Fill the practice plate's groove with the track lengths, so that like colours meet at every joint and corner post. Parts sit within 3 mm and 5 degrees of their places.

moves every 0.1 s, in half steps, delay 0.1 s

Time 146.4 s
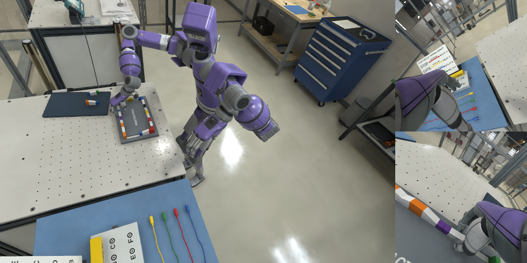C549 R409734482500600500407500462021t514529624i523564625m506565625r490542558e422652558 L522656372500600500582500557096t515512623i521394624m504394625r487393622e592660401

R477438519500518500500m500502500r500499505
R453442539500540500500r500499504
R427460560500562500500e506482517
R409482575500578500500r500500502e504490509
R404494579500582500500
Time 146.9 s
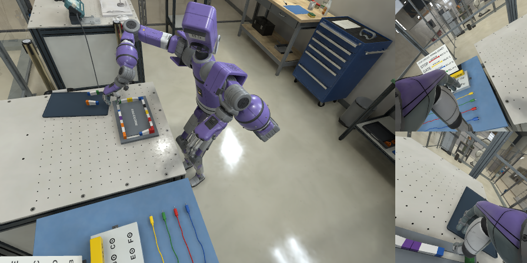C549 R398722492500600499400500495027t515526624i523567625m506568625r490540565e423646564 L522655372500600500582500557096t515512623i521394624m504394625r487393622e592660401

R405500581502582499500
R403500582503584501500
R405500581503582501500
R405502581501582502500
R408508578501578502500
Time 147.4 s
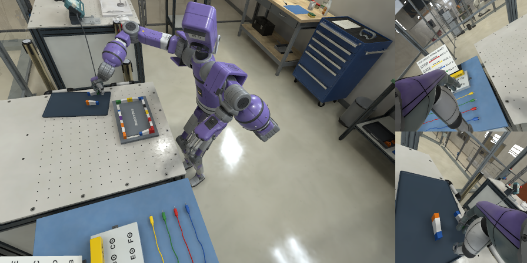C549 R373721513501600500423501564027t515526624i523567625m506568625r490540566e423648562 L522656372500600500582500557096t515512623i521394624m504394625r487393622e592660401

R416518571501572502500
R435530555503556501500
R461536532501534502500
R480530514501518502500
R493516505
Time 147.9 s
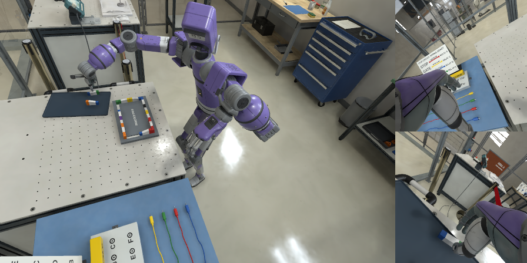C549 R357727527501600499463501593027t515526624i523567625m506568625r490540566e421656551 L522656371500600500582500557096t515512623i521394624m504394625r487393622e592660401

R498504501
hold
hold
R503508501
R503518501
R503530501
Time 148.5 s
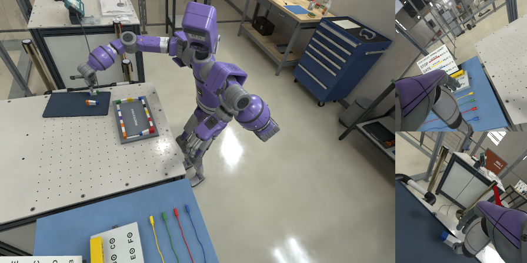C549 R356729527500600500464500593027t515526624i523567625m506568625r490540566e421658550 L522656372500600500582500557096t515512623i521394624m504394625r487393622e592660401

R500536500t500502500i501499500m500498500
R500532500t500501500i500501500m501500500
R500520500t500506499i500498500m500498499r500500498
Rt500503500i500497500m500497500r500500501
Ri500499500m500499500r501500500
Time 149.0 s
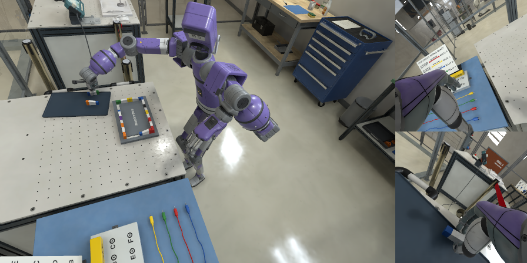C549 R356736527500600500464500593025t515528624i523567625m506567625r490540566e421662548 L522656372500600500582500557096t515512623i521394624m504394625r487393622e592660401

Rt500499501i500500501m500500501r500500501
Rt500503500i500496500m500496500
hold
Rt500504500i500494500m500495500
Rt500503500i500495500m500496500
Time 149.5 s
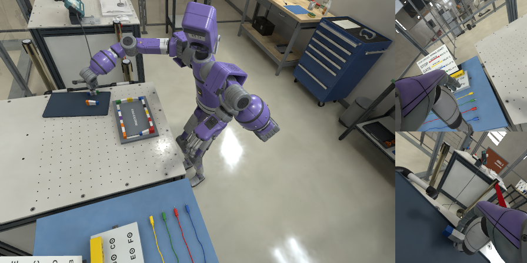C549 R357736527500600500464500593015t515532624i524562625m506562625r490540566e421662548 L522656372500600500582500557096t515512623i521394624m504394625r487393622e592660401

Rt500503500i500495500m500496500
Rt500499500i500499500m500495500
Rt500504499i500498499m500499499
Rt501508498i499497499m500499499r500500497
hold
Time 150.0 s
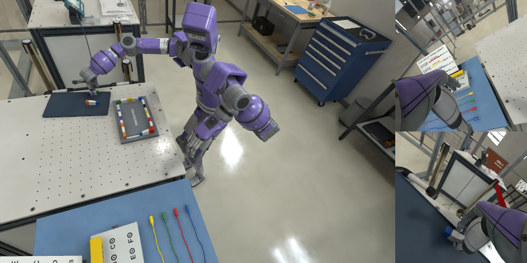C549 R357736527500600500464500593012t515532624i524559625m506559625r490540566e421662548 L522656372500600500582500557096t515512623i521394624m504394625r487393622e592660401

Rt501508498i499496499m500497499r500500497
Rr500500497
R500502500
Rr500500497
hold
R500498500r500501497
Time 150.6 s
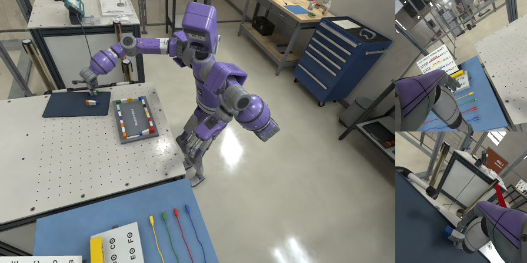C549 R357736527500600500464500593010t515534624i524559626m506559625r490540560e421662548 L522656372500600500582500557096t515512623i521394624m504394625r487393622e592660401

R500482500
R502460499
R505436496500496500500
R514428491500486500500e502446529
R536438478500464500500e507442553
